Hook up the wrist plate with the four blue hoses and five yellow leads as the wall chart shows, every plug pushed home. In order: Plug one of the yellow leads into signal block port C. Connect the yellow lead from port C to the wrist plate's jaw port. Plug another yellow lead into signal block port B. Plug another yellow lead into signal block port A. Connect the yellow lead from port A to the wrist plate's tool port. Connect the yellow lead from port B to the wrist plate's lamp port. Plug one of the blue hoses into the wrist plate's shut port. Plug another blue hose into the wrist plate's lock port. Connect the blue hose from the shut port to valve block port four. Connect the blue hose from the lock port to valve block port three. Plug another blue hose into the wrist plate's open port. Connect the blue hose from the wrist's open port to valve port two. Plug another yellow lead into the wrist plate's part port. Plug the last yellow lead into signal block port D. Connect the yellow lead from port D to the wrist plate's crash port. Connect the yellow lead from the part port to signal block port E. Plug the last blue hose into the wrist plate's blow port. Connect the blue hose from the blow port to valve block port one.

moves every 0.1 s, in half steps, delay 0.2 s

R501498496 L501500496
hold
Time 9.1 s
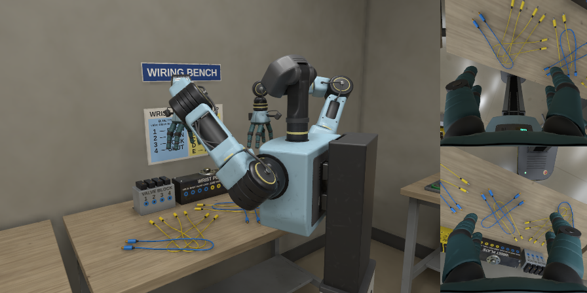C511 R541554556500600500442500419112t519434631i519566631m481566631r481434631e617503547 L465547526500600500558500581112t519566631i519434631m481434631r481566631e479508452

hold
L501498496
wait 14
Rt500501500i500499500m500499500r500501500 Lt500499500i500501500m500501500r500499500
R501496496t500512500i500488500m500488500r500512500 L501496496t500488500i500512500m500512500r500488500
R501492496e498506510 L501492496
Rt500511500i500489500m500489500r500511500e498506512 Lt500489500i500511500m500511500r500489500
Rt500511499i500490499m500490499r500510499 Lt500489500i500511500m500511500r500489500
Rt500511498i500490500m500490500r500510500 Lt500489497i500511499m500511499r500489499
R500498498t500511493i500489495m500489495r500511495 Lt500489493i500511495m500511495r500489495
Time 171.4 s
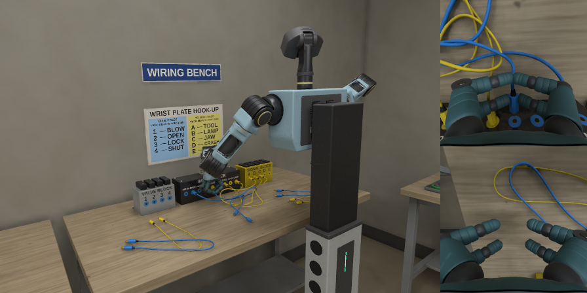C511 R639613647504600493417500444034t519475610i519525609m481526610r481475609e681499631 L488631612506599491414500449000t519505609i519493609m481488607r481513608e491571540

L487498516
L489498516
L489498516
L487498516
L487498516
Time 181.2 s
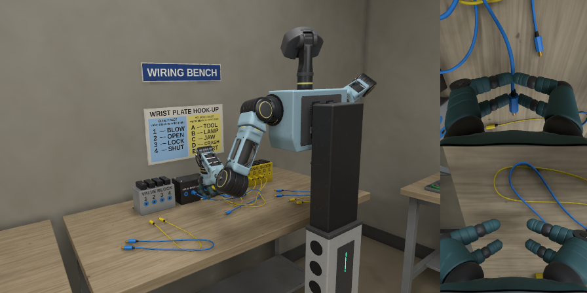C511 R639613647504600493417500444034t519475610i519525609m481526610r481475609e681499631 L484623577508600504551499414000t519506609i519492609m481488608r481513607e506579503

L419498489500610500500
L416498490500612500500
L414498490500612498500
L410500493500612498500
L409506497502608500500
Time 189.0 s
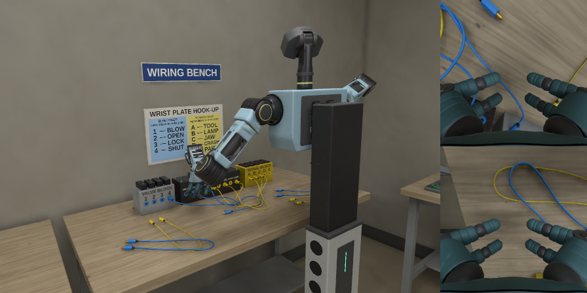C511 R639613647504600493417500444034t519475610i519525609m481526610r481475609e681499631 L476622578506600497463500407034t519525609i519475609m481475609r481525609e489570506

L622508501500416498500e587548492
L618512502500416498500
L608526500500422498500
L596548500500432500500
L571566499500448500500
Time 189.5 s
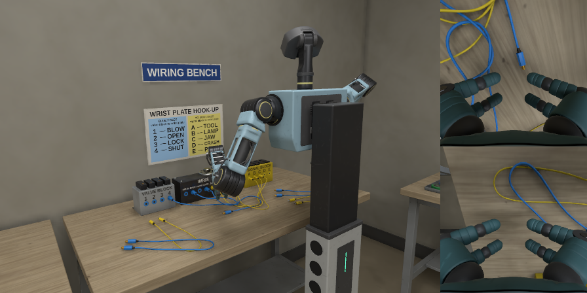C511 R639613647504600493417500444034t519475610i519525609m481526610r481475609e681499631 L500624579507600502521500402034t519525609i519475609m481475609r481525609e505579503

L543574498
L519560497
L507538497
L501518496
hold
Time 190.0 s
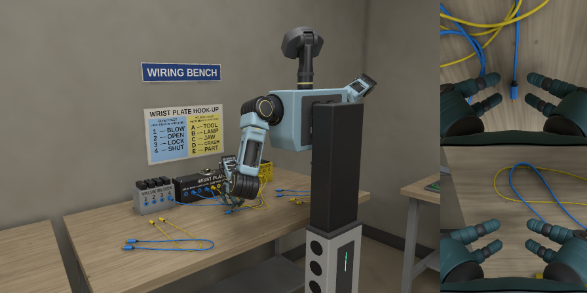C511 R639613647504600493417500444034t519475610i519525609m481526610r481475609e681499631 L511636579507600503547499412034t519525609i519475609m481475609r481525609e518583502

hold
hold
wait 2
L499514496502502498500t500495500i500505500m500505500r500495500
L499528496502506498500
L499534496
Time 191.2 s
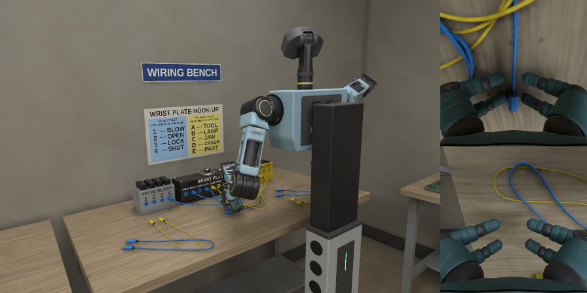C511 R639613647504600493417500444034t519475610i519525609m481526610r481475609e681499631 L511643579507600504545500411020t519518609i519482609m481482609r481518609e518583501

Lt500495500i500505500m500504501r500496501
Lt500495500i500505500m500499501r500501501
Lt500495500i500505500
Lt500495500i500505500
Lt500495500i500505500
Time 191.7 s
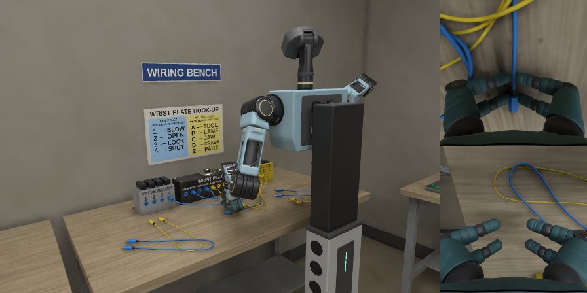C511 R640613647504600493417500444034t519475610i519525609m481526610r481475609e681499631 L511643579507600504545500411007t519511609i519488609m481486609r481514609e518583501

Lt500494499i500506499
Lt500497498i500503498m500501500r500499500
Lt500494495i500509493m500507497r500493497
Lt500491492i500514489m500512493r500488493
Lt500490491i500515487m500513491r500487491
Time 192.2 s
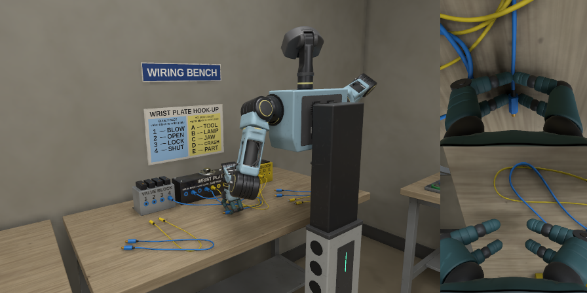C511 R639613647504600493417500444034t519475610i519525609m481526610r481475609e681499631 L511643579507600504545500411000t519506611i519491611m481486608r481514608e518583501

Lr500488492
Li500514488
L500490498m500512492
L500470498
L494438497500502500500
L485406495500508500500
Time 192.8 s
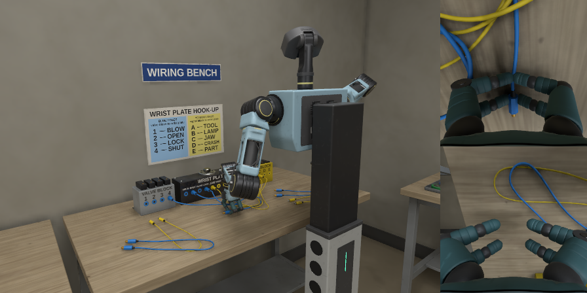C511 R639613647504600493417500444034t519475610i519525609m481526610r481475609e681499631 L511643579507600504545500411000t519506610i519492610m481487607r481512607e518583501

L463396491500524500500
L432408485500544498500
L404436482500562498500
L384464478500572498500
L372482478500578498500
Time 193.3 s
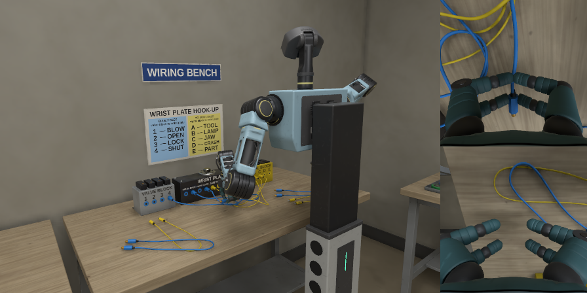C511 R639613647504600493417500444034t519475610i519525609m481526610r481475609e681499631 L508629578507600504539501408000t519506610i519493609m481487608r481512607e512581501

L368492477500580498500
L368496475500580500500
L366498475500580500500e433452508
L366498477500580500500
L364498476500580500500
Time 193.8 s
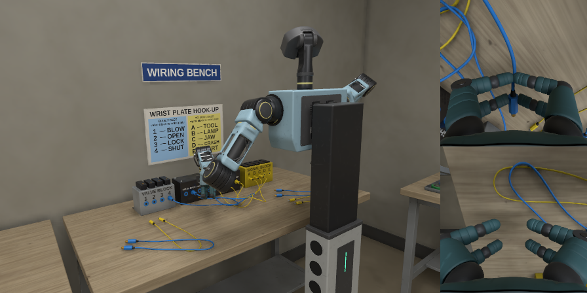C511 R639613647504600493417500444034t519475610i519525609m481526610r481475609e681499631 L482623574510600499483501401000t519506610i519493609m481487608r481512607e495572500

L362500478500580500500
L361502482500578500500
L369516496500570500500
L383538515500556502500
L407548531502538502500
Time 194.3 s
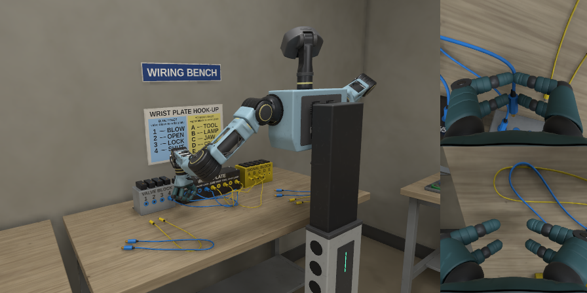C511 R639613647504600493417500444034t519475610i519525609m481526610r481475609e681499631 L458623570509599494438501421000t519506610i519493609m481487608r481512607e483563504

L433544544
L458528541501510504500
L478514528
hold
hold
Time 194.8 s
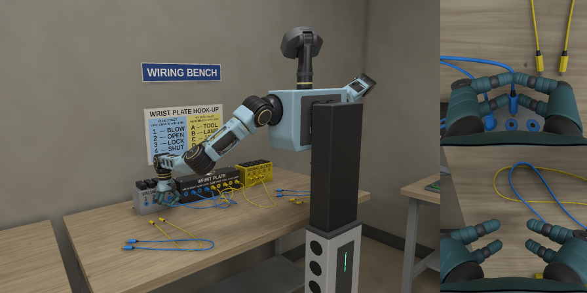C511 R639613647504600493417500444034t519475610i519525609m481526610r481475609e681499631 L437631575508599492417502444000t519506610i519492609m481487608r481512607e479562520

hold
hold
hold
L497500507500502500500
L495498515
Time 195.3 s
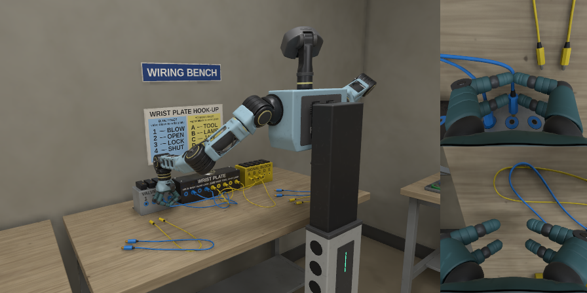C511 R639613646504600493417500444034t519475610i519525609m481526610r481475609e681499631 L436631577506599492417500445000t519506610i519493609m481487608r481512607e479562523

L492498521
L490498519500502502500
L489496516
L489496516
L488498518
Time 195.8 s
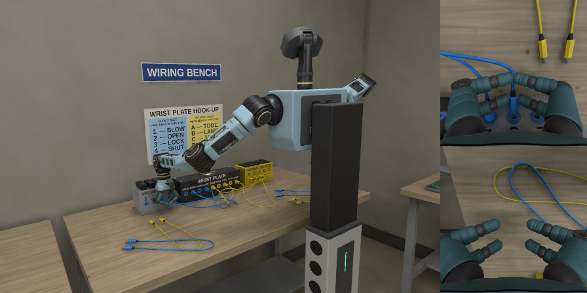C511 R639613647504600493417500444034t519475610i519525609m481526610r481475609e681499631 L434631580506599491416500445000t519506610i519493609m481487608r481512607e479562526

L488500520
L486500520
L488500520
hold
L491500515
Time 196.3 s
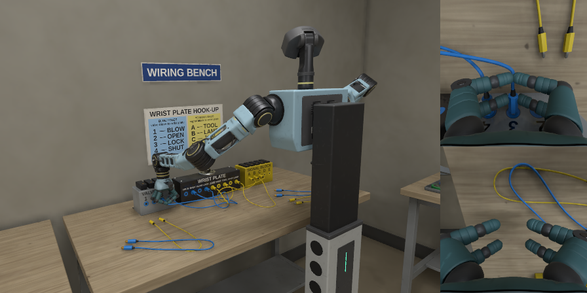C511 R640613646504600493417500444034t519475610i519525609m481526610r481475609e681499631 L433631582506599491416500446000t519506610i519493609m481487608r481512608e479561531

L497500504
L503500496
L503500494
hold
hold
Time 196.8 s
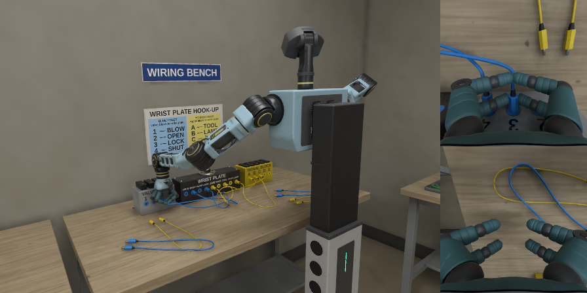C511 R639613646504600493417500444034t519475610i519525609m481526610r481475609e681499631 L432631583505600492416500446000t519506610i519493609m481487608r481512608e479561531

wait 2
Lt500493493i500511490m500510493r500490493
Lt500504498i500500496m500502498r500499498
Lt500512500i500487500m500491501r500509501
L502500498t500516501i500482501m500488502r500513502
Lt500517501i500482501m500486502r500513502
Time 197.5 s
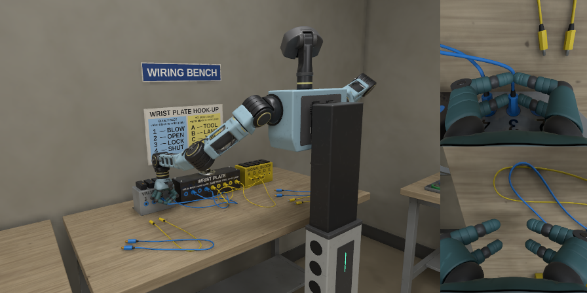C511 R639613647504600493417500444034t519475610i519525609m481526610r481475609e681499631 L432631583505599491416500446000t519506609i519493609m481487608r481512608e479561530

Lt500510500m500487502r500508501
Li500496500m500489502r500503500
Lm500491502
L504494501m500492502
L502480500m500491503
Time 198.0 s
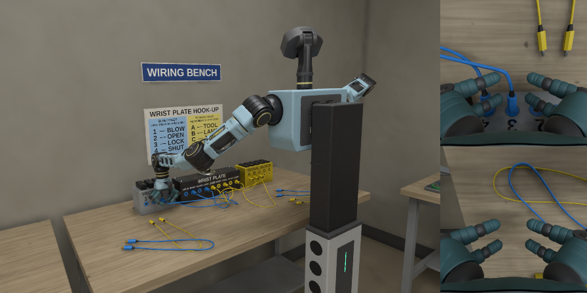C511 R639613646504600493417500444034t519475610i519525609m481526610r481475609e681499631 L432631582506600492416500446034t519525609i519475609m481476608r481525610e479561530

L508464489500500500500
L520448471
L531446453502500500500m500499500
L540454440504500503500m500501499
L535468445
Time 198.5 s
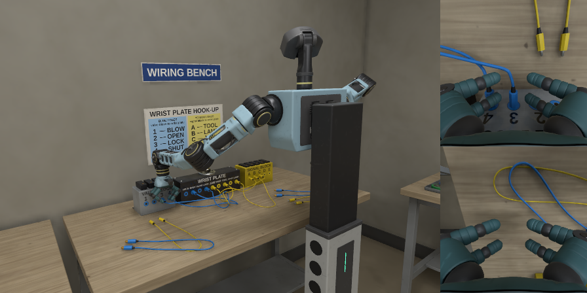C511 R639613647504600493417500444034t519475610i519525609m481526610r481475609e681499631 L433628582505600492416500446034t519525609i519475609m481473611r481525609e478561527

L523482464m500501499
L512492482
hold
hold
hold
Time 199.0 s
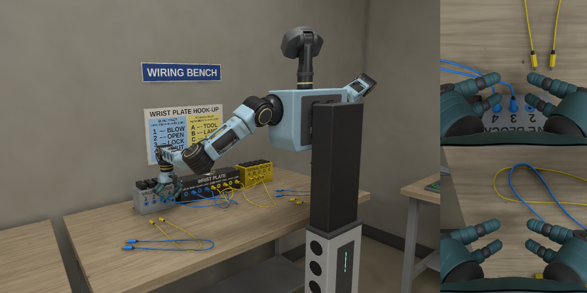C511 R639613646504600493417500444034t519475610i519525609m481526610r481475609e681499631 L439620573503600494416499446034t519525609i519475609m481474610r481525609e478560513

hold
hold
L501500496
L501500496
hold
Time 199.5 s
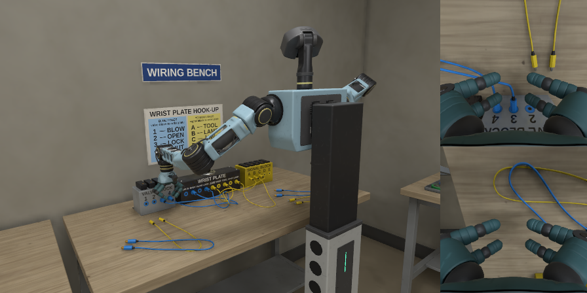C511 R639613646504600493417500444034t519475610i519525609m481526610r481475609e681499631 L439620573504600493416500446034t519525609i519475609m481474610r481525609e478559512

hold
B500499500
B500491500
B501477500
B501463500
B501454500
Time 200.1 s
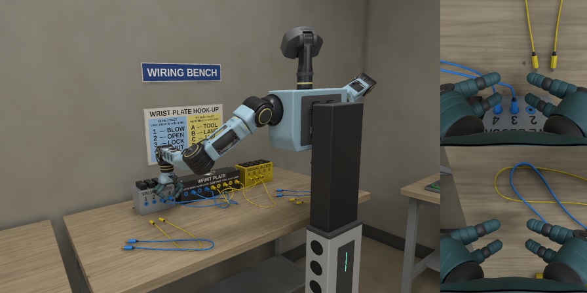C511 R640612647505600493417500444034t519475610i519525609m481526610r481475609e682499632 L440621573505600494416500446034t519525609i519475609m481474610r481525609e479559513

B501453500
B502460500
B501474500
hold
hold
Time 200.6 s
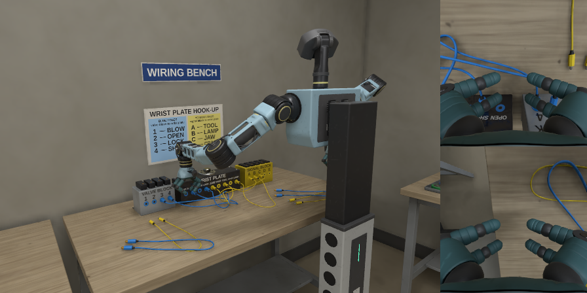C511 R661614662504600493417499444034t519475610i519525609m481526610r481475609e700499644 L460619588503600493416499446034t519525609i519475609m481474610r481525609e497559525

hold
hold
hold
hold
hold
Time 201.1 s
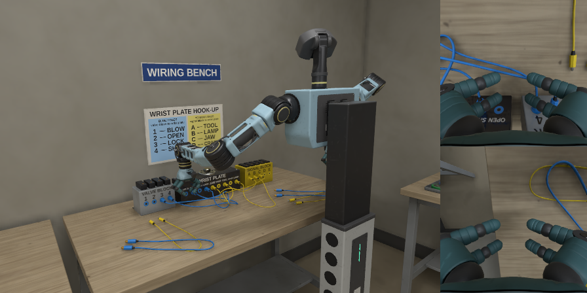C511 R659612660505600493417500444034t519475610i519525609m481526610r481475609e702499646 L459621586504600493416500446034t519525609i519475609m481474610r481525609e499559526

hold
hold
L522500504500494500500
L552500514500488500500
L595502526500478500500
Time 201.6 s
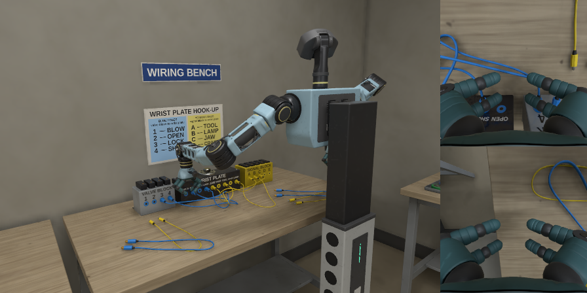C511 R660613661504600493417500444034t519475610i519525609m481526610r481475609e702499646 L459620587504600493416500446034t519525609i519475609m481474610r481525609e499559527

L626502536500470498500
L649504542500464498500
L661504545500460498500
L668504548500458498500
L672504549500458498500
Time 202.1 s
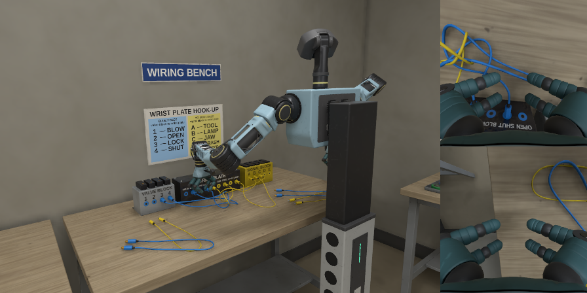C511 R660613661504600493417500444034t519475610i519525609m481526610r481475609e702499646 L480621593505600494427499432034t519525609i519475609m481474610r481525609e503564525

L672504551500458498500
L672504551502458498500e572560540
L670502550502458498500
L670502550502458498500
L670502550500458498500
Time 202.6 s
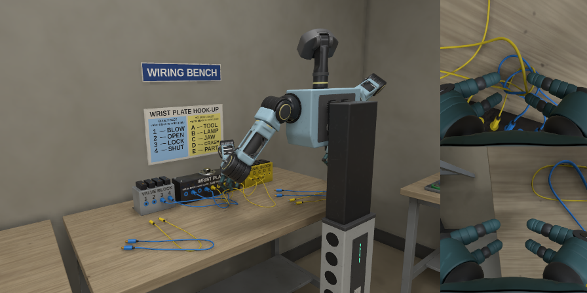C511 R660613661504600493417500444034t519475610i519525609m481526610r481475609e702499646 L514622604506600496449499414034t519525609i519475609m481474610r481525609e513574529

L667504552500458498500
L667502552500458498500
L667504552502458498500
L666504550502458498500
L664510549502460500500
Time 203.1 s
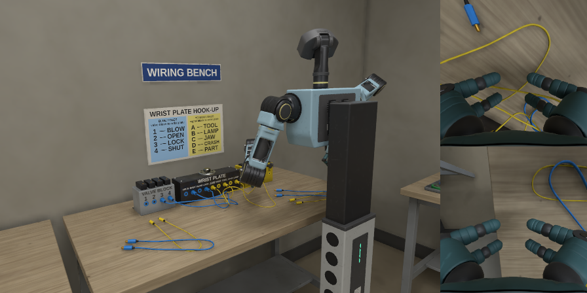C511 R660613661504600493417500444034t519475610i519525609m481526610r481475609e702499646 L544623614507600497474499403034t519525609i519475609m481474610r481525609e530584541

L650530545502462500500
L631552539502468500500
L589568525502478498500
L547572511502488498500
L516554501
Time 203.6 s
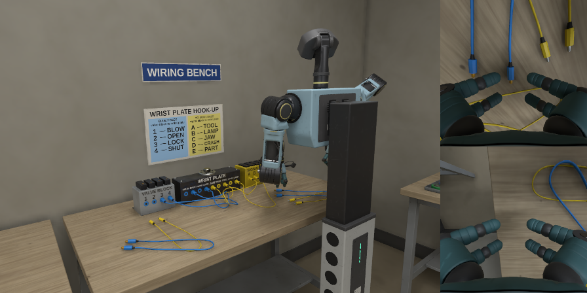C511 R660613661504600493417500444034t519475610i519525609m481526610r481475609e702499646 L578629625507600499503499400034t519525609i519475609m481475610r481525609e550586552

L503532496
hold
hold
hold
hold
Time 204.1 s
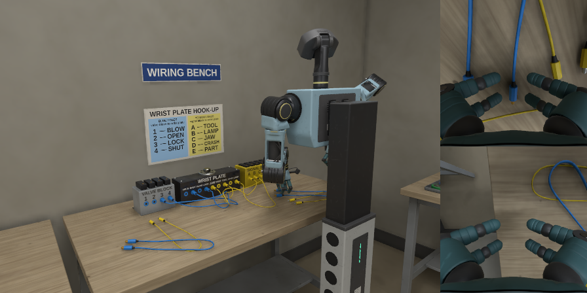C511 R660613661504600493417500444034t519475610i519525609m481526610r481475609e702499646 L581637626508600500506500400034t519525609i519475609m481475610r481525609e554586552

hold
hold
L496500499
hold
hold
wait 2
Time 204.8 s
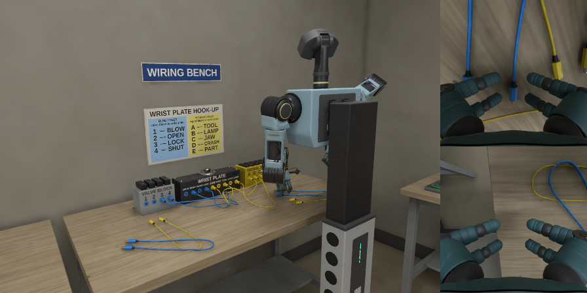C511 R660613661504600493417500444034t519475610i519525609m481526610r481475609e702499646 L581637626508600501506500400034t519525609i519475609m481475610r481525609e554586552

L503514496500502500500t500495500i500505500m500504500r500495500
L503528496500506500500
L503534496m500504500
L501530496t500495500i500505500m500506500r500495500
L501520496t500495500i500505500r500495500
Lt500495500i500505500m500506500r500495500
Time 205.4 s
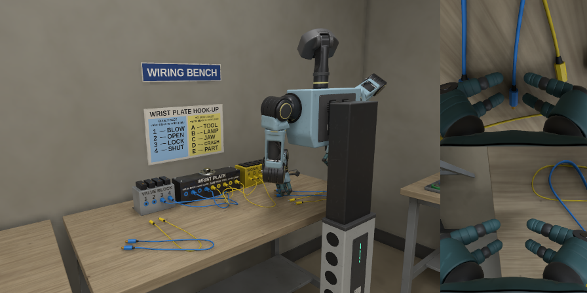C511 R660613661504600493417500444034t519475610i519525609m481526610r481475609e702499646 L582641626508600500504500400025t519521609i519479609m481478610r481521609e554586553

Lt500495500i500505500m500505500r500495500
Lt500495500i500505500m500505500r500495500
Lt500495500i500505500m500505501r500495501
Lt500495500i500505500m500499501r500501501
Lt500495500i500505500
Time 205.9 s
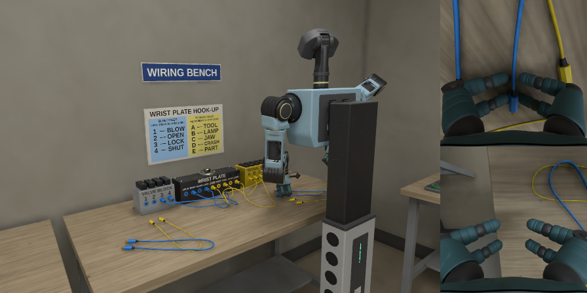C511 R660613661504600493417500444034t519475610i519525609m481526610r481475609e702499646 L582643626508600500504500400013t519514609i519485609m481485609r481515609e554586553

Lt500495500i500505500
Lt500495500i500505500
Lt500494499i500506499
Lt500498498i500503498m500502500r500498500
Lt500494495i500509493m500508497r500493497
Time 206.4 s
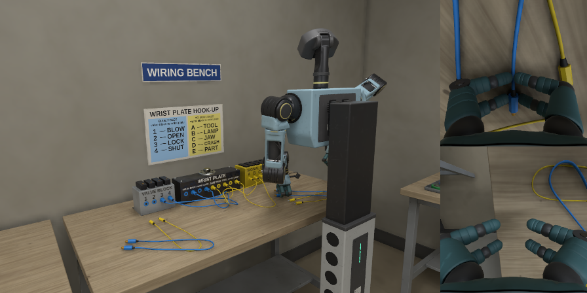C511 R660613661504600493417500444034t519475610i519525609m481526610r481475609e702499646 L582643626508600500504500400000t519507610i519491610m481486608r481514608e554586553

Lt500491491i500514488m500512492r500488492
Lt500490491i500515487m500513491r500487491
Li500514488
hold
L498490498
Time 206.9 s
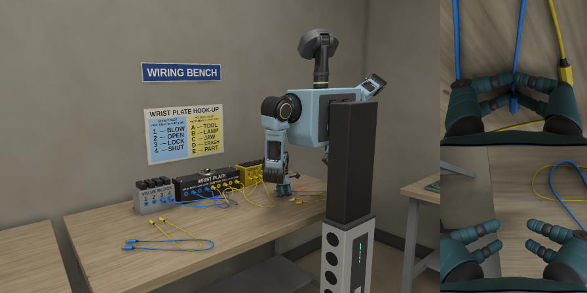C511 R660613661504600493417500444034t519475610i519525609m481526610r481475609e702499646 L582643626508600500504500400000t519506609i519492609m481487607r481512607e554586553

L498468498
L491434494500502500500
L479402490500506500500
L449394478500514500500t500491493
L411408465500524500500
L375438452498534500500
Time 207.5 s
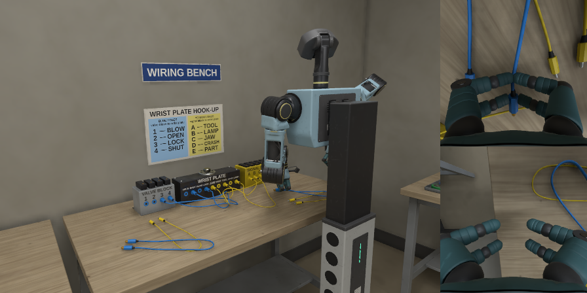C511 R660613661504600493417500444034t519475610i519525609m481526610r481475609e702499646 L580633625508600501502500400000t519506609i519492609m481487608r481512607e553586552

L352466446498540500500
L340484441498542500500
L336494441500542500500
L336498441500542502500
L336498441500544502500
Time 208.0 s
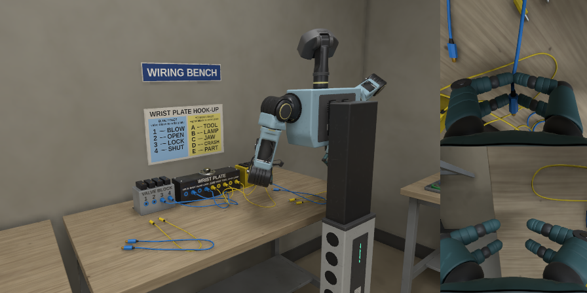C511 R660613661504600493417500444034t519475610i519525609m481526610r481475609e702499646 L555623616509600499479501402000t519506609i519493609m481487608r481512607e538586544

L336498441498544502500e413458441
L336498441498544500500
L336498441498542500500
L336498441500542500500
L336498441500542502500
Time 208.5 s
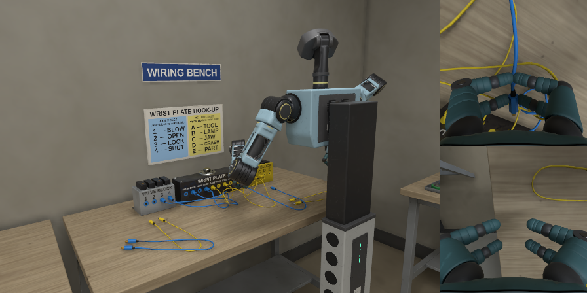C511 R660613661504600493417500444034t519475610i519525609m481526610r481475609e702499646 L522623604508600496450500413000t519506609i519493609m481487608r481512607e519578531

L336498441500544502500
L336498443500544502500
L335500446500542500500
L343514460500538500500
L358534485500532502500
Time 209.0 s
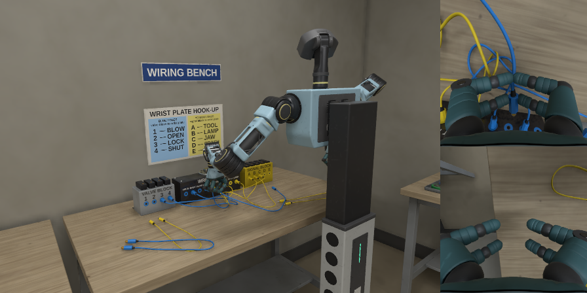C511 R660613661504600493417500444034t519475610i519525609m481526610r481475609e702499646 L493623594507600494429500429000t519506609i519493609m481487608r481512607e506567523

L388546511500522502500
L420542534
L452528538
L478514528
hold
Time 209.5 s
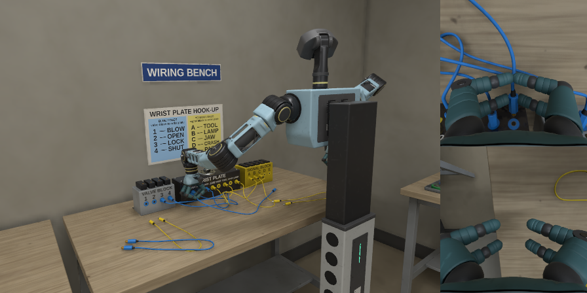C511 R660613661504600493417500444034t519475610i519525609m481526610r481475609e702499646 L466629591507599492417501445000t519506609i519493609m481487608r481512607e501563530

hold
hold
hold
hold
hold
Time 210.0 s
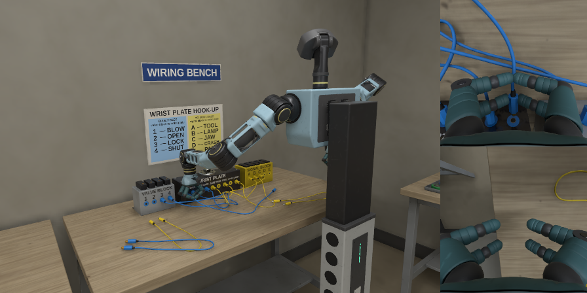C511 R660613661504600493417500444034t519475610i519525609m481526610r481475609e702499646 L463631595506600492416500446000t519506609i519493609m481487608r481512607e500563535

hold
L502498498
L502498498
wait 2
L497500507500502500500
L491500515
L488500518502502502500
L490498519
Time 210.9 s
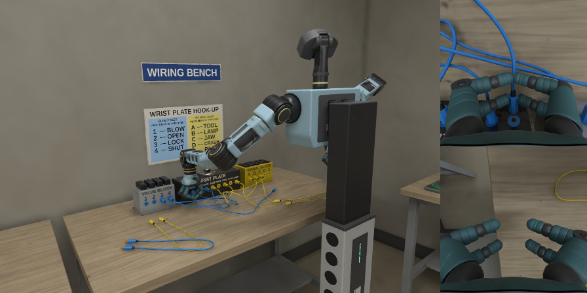C511 R660613661504600493417500444034t519475610i519525609m481526610r481475609e702499646 L463631595505600492416500446000t519506609i519493609m481487608r481512607e501563536

L491498517
L489498516
L489500516
L488498518m500512492
L488500518
